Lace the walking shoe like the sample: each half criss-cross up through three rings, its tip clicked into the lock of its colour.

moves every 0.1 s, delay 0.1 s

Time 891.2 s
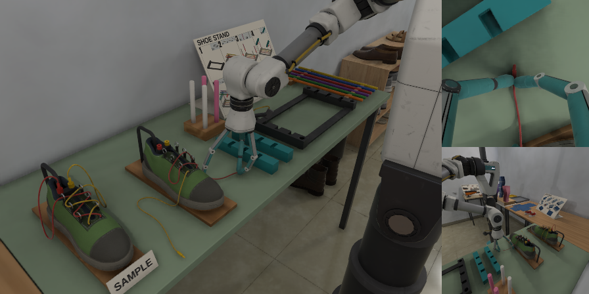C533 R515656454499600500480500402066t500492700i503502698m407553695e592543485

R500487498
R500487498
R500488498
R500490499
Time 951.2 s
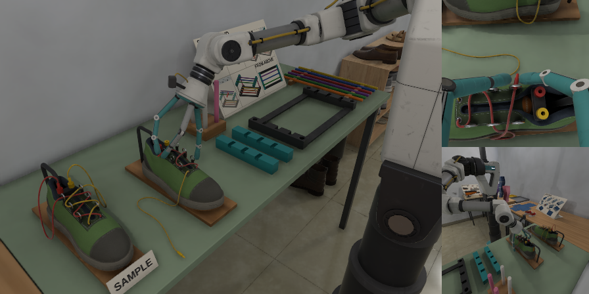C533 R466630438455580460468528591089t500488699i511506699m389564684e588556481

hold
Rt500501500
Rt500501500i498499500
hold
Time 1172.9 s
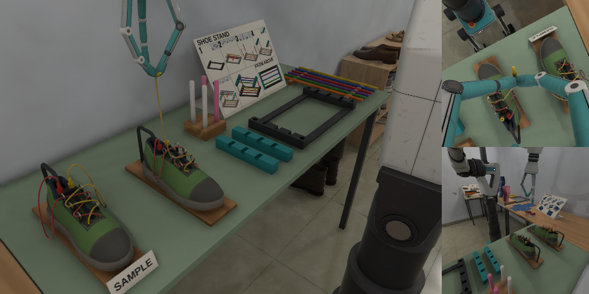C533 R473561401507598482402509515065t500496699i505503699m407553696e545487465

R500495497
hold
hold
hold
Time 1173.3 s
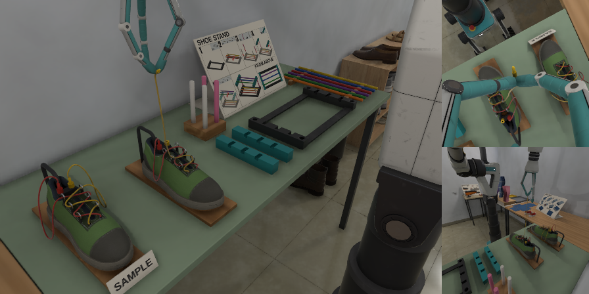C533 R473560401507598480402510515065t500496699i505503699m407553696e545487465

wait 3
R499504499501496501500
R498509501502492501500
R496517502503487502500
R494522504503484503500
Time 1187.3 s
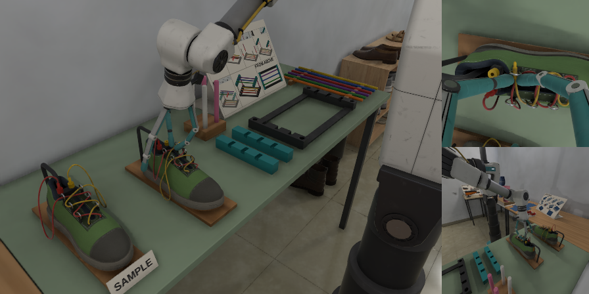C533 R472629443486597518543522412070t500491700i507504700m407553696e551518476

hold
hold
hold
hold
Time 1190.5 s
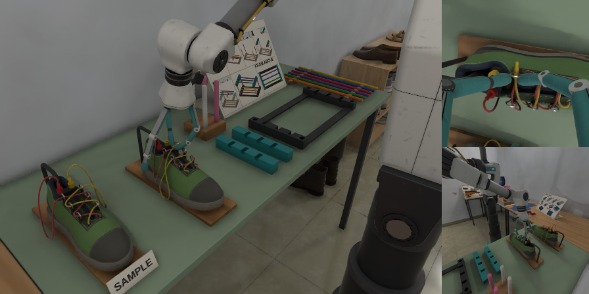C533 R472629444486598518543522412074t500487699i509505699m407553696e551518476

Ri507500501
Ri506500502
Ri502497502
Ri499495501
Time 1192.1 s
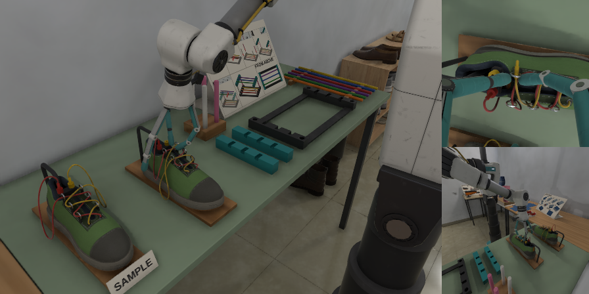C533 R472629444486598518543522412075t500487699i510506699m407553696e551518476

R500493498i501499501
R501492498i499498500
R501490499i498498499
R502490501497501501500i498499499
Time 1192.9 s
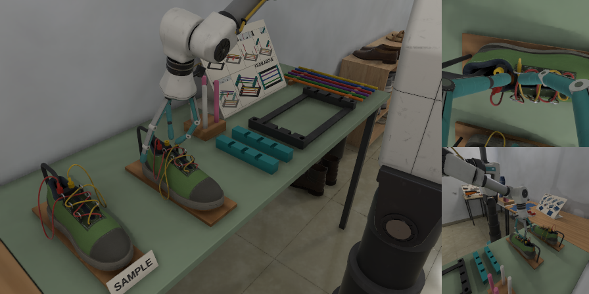C533 R472624445484598513541518411074t500487699i510505699m407553696e556517479

R507501507e517500508
R505502506498500501500
R504502505
hold
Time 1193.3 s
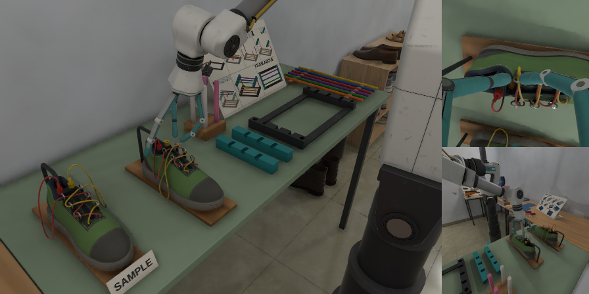C533 R474624447480598507539515409075t500487699i511506699m407553696e562517482

hold
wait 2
R500500499
R501501499
R501502499
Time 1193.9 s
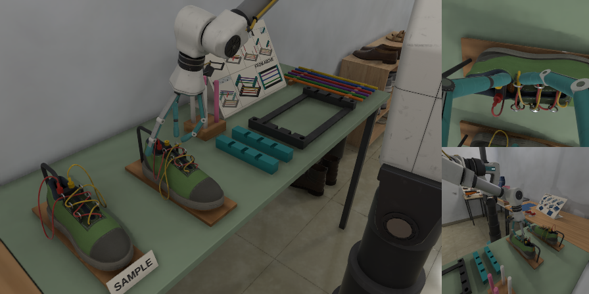C533 R475625448480598507539514409075t500487699i511506699m407553696e563517482

R502503498500501500500
R502505498
R502506498500501501500
R502506499500501501500
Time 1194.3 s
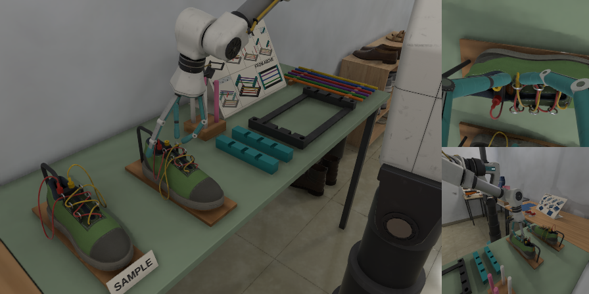C533 R475626448480598507539514409075t500487699i511506699m407553696e563518482

R501506499
R500506499
R499506499
R499504499
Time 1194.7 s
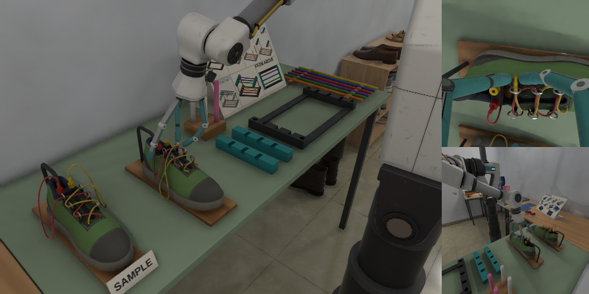C533 R476629448479598507538515409075t500487699i511506699m407553696e564520482

R500502499
hold
hold
hold
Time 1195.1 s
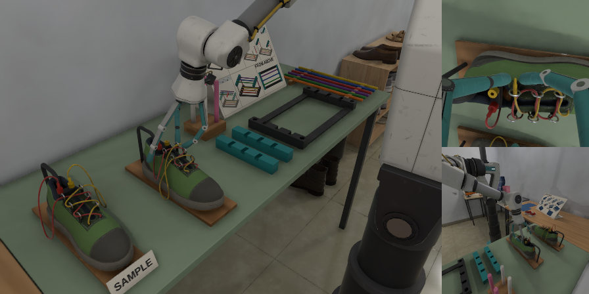C533 R475630449479598507538515409075t500487699i511506699m407553696e563521482

R499499498
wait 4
Rt500501501i498499501
hold
hold
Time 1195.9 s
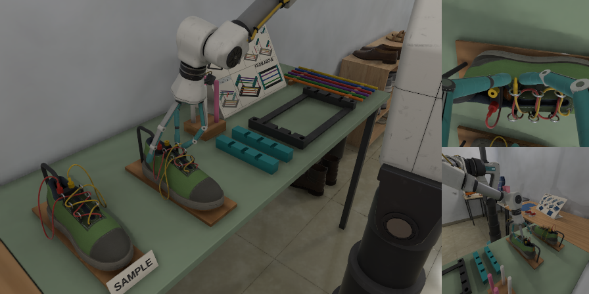C533 R475630448479598507538515409074t500487700i510506700m407553696e563521482

Rt500502500i498499500
Rt500502500i497499500
Rt500502500
Rt500503500i498499500
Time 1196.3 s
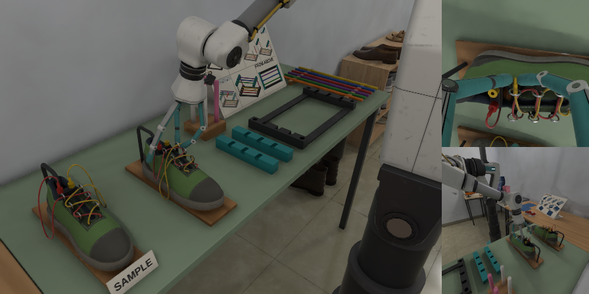C533 R475630448479598507538515409071t500489700i507504700m407553696e563521482

hold
Rt500503499
Rt500504499i498498499
Rt500504499
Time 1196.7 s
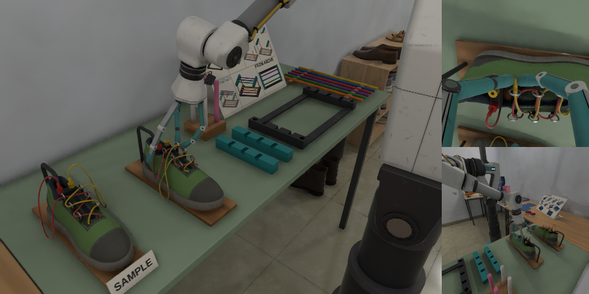C533 R475630448479598507538515409069t500492700i507504700m407553696e563521482

Ri498497499
hold
Ri498496499
Rt500499500i502500500
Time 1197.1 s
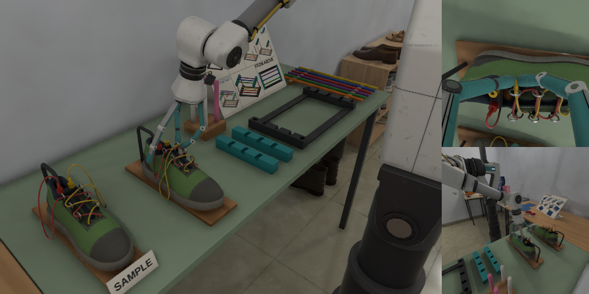C533 R475630448479598507538515409067t500494700i506504700m407553696e563521482

hold
Rt500499500
Rt500499500i501501500
hold
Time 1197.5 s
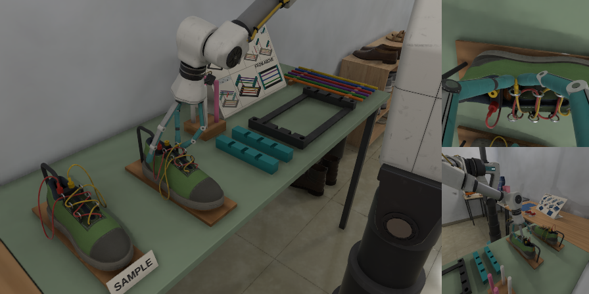C533 R475630448479598507538515409069t500492700i508504700m407553696e563521482

Rt500498500
hold
Rt500498500
hold
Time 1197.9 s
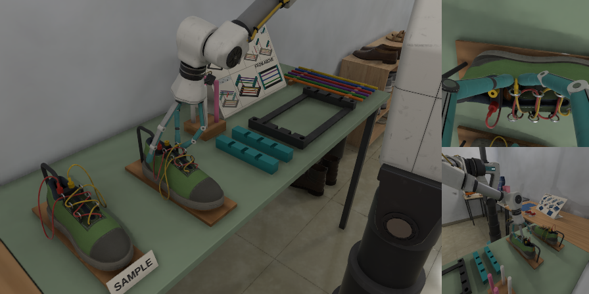C533 R475630448479598507538515409071t500490700i509505700m407553696e563521482

Ri501500499
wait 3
R500498498
R500497498
hold
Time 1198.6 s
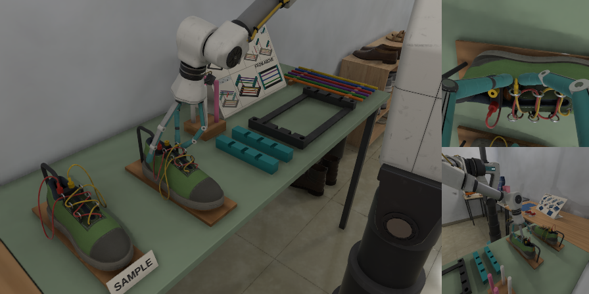C533 R475630448479598507538515409073t500489700i509505699m407553696e563521482

R500497498
hold
hold
hold
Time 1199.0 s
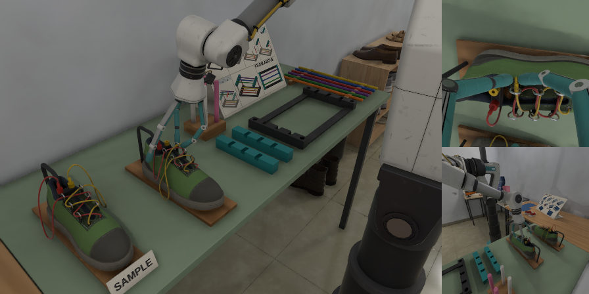C533 R475629448479598507538515409073t500489700i510505699m407553696e563520482

hold
Rt500502500i498499500
hold
Rt500502500
Rt500502500i498499501
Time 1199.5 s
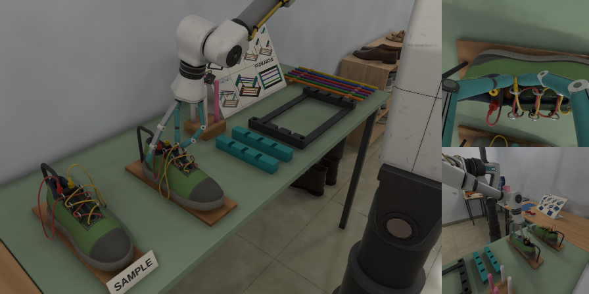C533 R475629448479598507538515409070t500491700i508505699m407553696e563520482

Rt500503500
hold
Rt500503499i497498499
Rt500503499i497497499
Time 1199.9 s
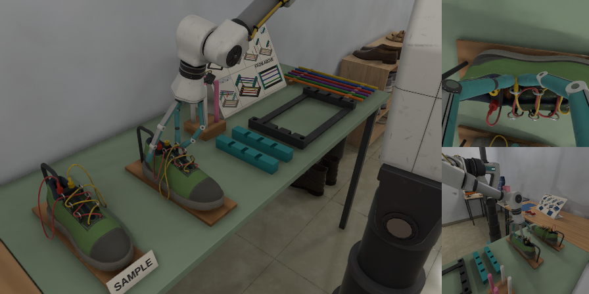C533 R475629448479598507538515409069t500492700i508505701m407553696e563520482

Ri497496499
Rt500503499
Ri498496499
hold
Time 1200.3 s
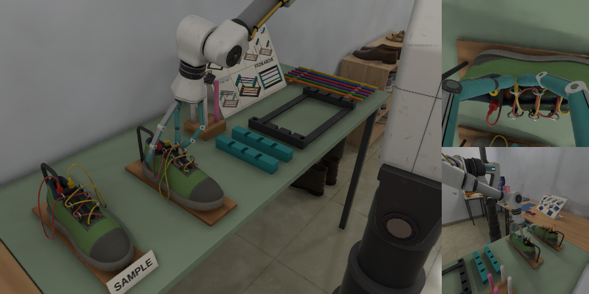C533 R475629448479598507538515409068t500493700i507505701m407553696e563520482

hold
R501499500
R502498501
R504498503
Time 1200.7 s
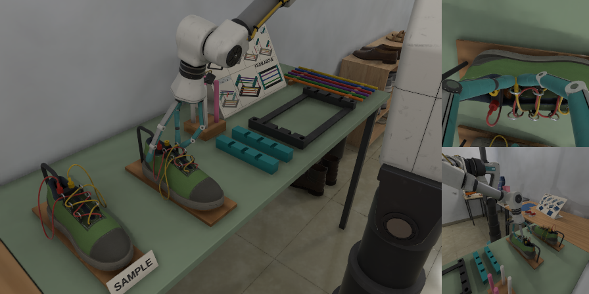C533 R475629448479598507538515409068t500493700i507504701m407553696e563520482

R505497504
R506497507497501501500
R507495509494502501500
R512490514490505502500
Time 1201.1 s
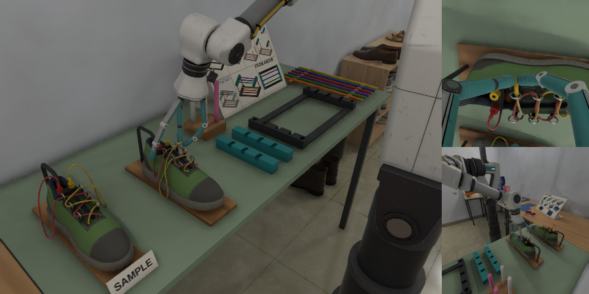C533 R476629450479598506538514408068t500493700i507504701m407553696e566520483

R518486518488508502500
R524482521488512501500
R526481522489515499500
R527487520492516496500
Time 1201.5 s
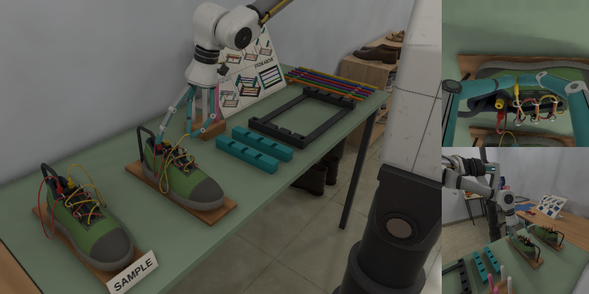C533 R481625455477597496530503405068t500493700i507504701m407553696e577519487

R527495517495517494500e523493504
R526502514498517492500
R524506512499517491500
R523511510500517491500
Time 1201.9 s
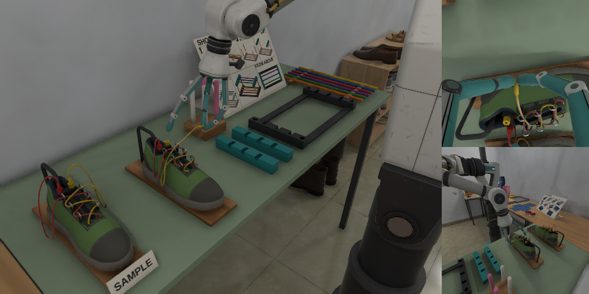C533 R492623462482598493508494400068t500493700i507504701m407553696e586517488

R522515509500516491500
R519524506501514492500
R514531503502512492500
R510537500503510493500
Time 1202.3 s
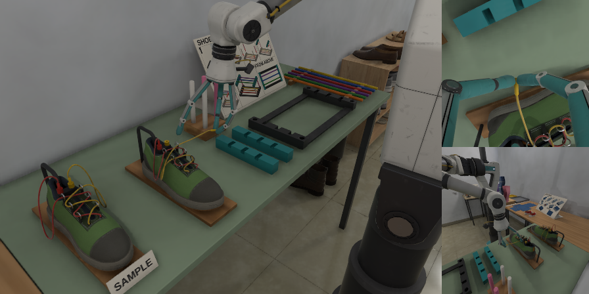C533 R499628465490599495491494401068t500493700i507504701m407553696e587518489

R508539498503509494500e484517497
R506540497503507495500
R504539498502505496500
R502534498
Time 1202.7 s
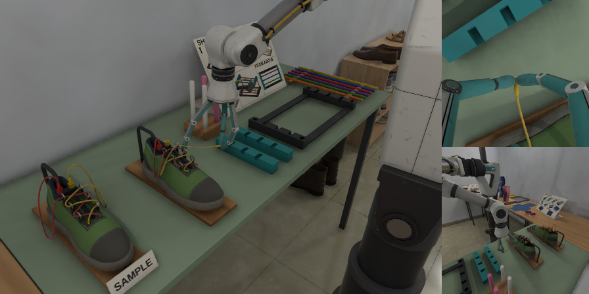C533 R503643466498600499479499402068t500493700i507504701m407553696e582524488

R500528498501502498500
R500521498
R501516498
R501511499
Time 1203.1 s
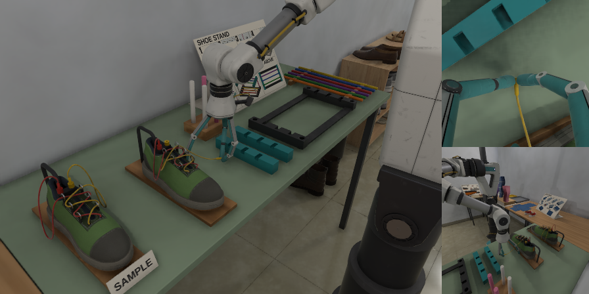C533 R503653466500600500477500403068t500493700i507504701m407553696e577530486

R502508499
hold
hold
hold
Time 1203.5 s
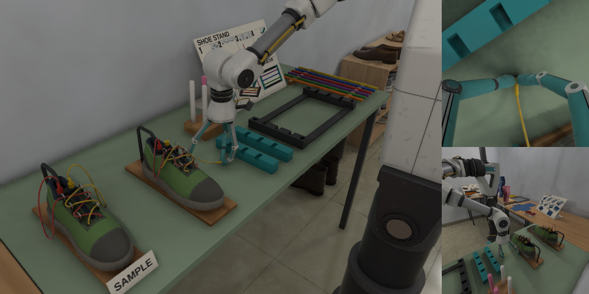C533 R503656466500600500477500403068t500493700i507504701m407553696e576532486

hold
R500501498
R499502498
R499503498
R499502498
R499501498
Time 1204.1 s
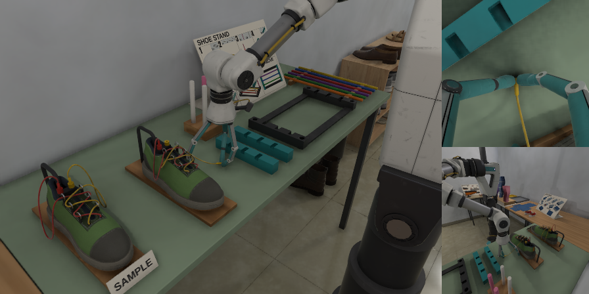C533 R503657465500600500477500403068t500493700i507504701m407553696e576533486

hold
hold
hold
Rt500499500i501501500
